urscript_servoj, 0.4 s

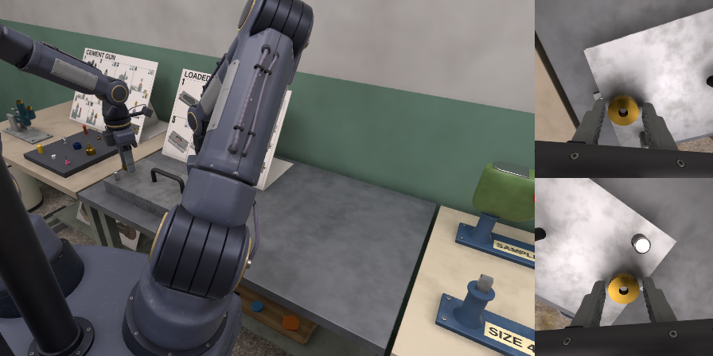R joints -12 43 13 107 -40 46 32, 418 -57 865, 0 0 -100, 37 -93 0, 43. L joints 18 41 19 92 -41 55 -16, 510 255 865, 0 0 -100, -62 -79 0, 43. Torso joints 505. Base. Camera -252 -375 1391, 82 22 -53, 27 -96 1
servoj([-0.2157, 0.7479, 0.2262, 1.8760, -0.6920, 0.8023, 0.5657]) # right
rq_move(156) # right
servoj([0.3087, 0.7230, 0.3250, 1.6033, -0.7123, 0.9525, -0.2739]) # left
rq_move(156) # left
set_torso([0.505])
set_base([0.000, 0.000, 0.0000])

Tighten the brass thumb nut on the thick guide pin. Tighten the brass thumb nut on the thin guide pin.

servoj([-0.0642, 0.7819, 0.4234, 1.8749, -0.8423, 0.8852, -0.2874]) # right
servoj([0.1639, 0.7025, 0.1116, 1.6044, -0.5519, 0.8867, 0.5887]) # left
set_base([0.000, 0.000, 0.0001])
